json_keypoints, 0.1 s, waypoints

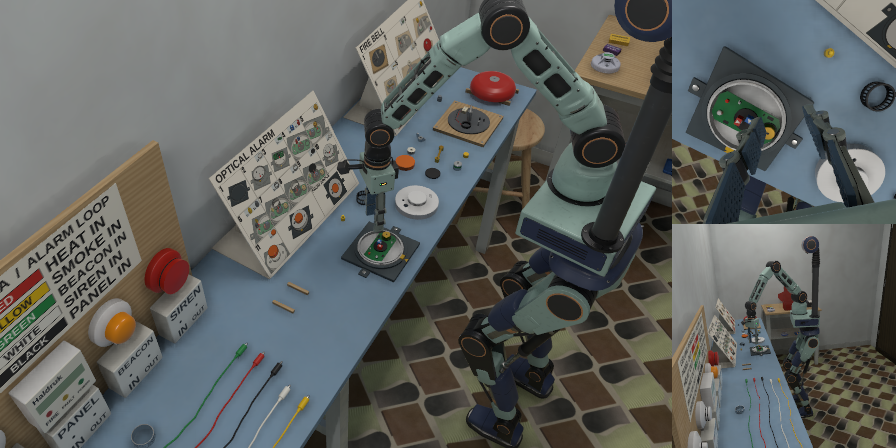R 429 270 874, 0 0 -100, 81 -59 0, 51. Base. Camera -217 1255 2046, 43 -55 -71, -79 -61 -1
{"arm": {"points": [429.9, 270.3, 993.8, 400.4, 291.2, 874.0, 458.3, 249.3, 873.7]}, "base": [0.0, 0.0, 0.000]}

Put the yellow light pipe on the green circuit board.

{"arm": {"points": [488.4, 272.7, 990.5, 471.3, 303.9, 870.4, 505.2, 240.9, 870.5]}, "base": [0.0, -0.4, 0.000]}
